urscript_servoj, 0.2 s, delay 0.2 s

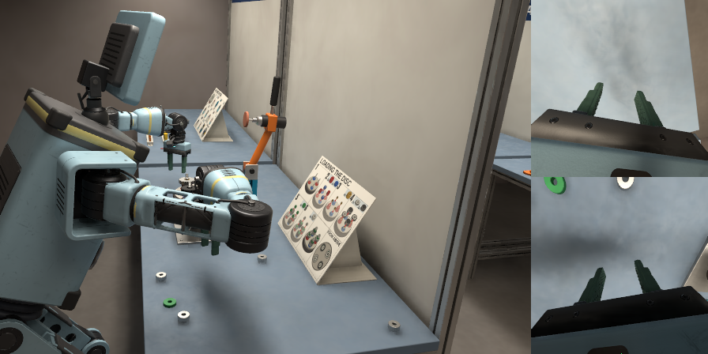R joints 111 51 -87 134 -95 91 -98, 367 -193 93, 0 0 -100, 0 100 0, 52. L joints 116 54 -94 54 -87 85 -148, 593 531 81, 0 0 -100, -52 85 0, 56. Torso joints 392. Base. Camera -208 -1250 719, 55 77 -32, 82 -56 6
servoj([1.9447, 0.8958, -1.5251, 2.3338, -1.6517, 1.5903, -1.7027]) # right
rq_move(134) # right
servoj([2.0287, 0.9392, -1.6409, 0.9414, -1.5259, 1.4867, -2.5895]) # left
rq_move(124) # left
set_torso([0.392])
set_base([0.000, 0.000, 0.0000])

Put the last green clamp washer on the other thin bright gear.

servoj([1.9022, 0.9064, -1.5920, 2.3307, -1.7420, 1.5360, -1.7088]) # right
servoj([2.0324, 0.9405, -1.6403, 0.9435, -1.5269, 1.4892, -2.5885]) # left
set_torso([0.391])
